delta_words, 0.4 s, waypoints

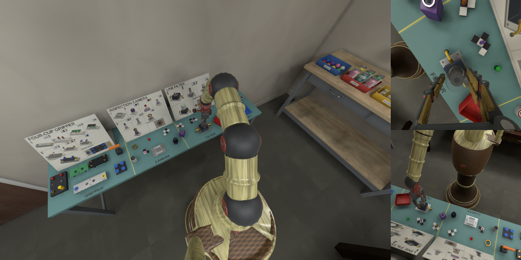R 74 979 688, 0 100 1, -5 -1 100, 60. Camera 1062, 0 84 54, 100 0 0

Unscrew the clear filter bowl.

R right 0 cw 44 close 3
